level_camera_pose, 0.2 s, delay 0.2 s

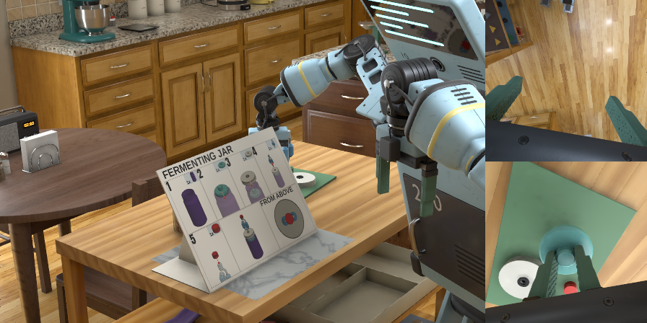R 52 806 2219, 0 100 0, -100 0 -3, 23. L 263 532 1300, 0 100 0, 45 0 -89, 110. Base. Camera 886, -1 33 94, 100 3 0
R513701805500600500400500497023 L566633575500600500545500411110 B500500500

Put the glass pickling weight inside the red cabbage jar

R512694803500600500400500503000
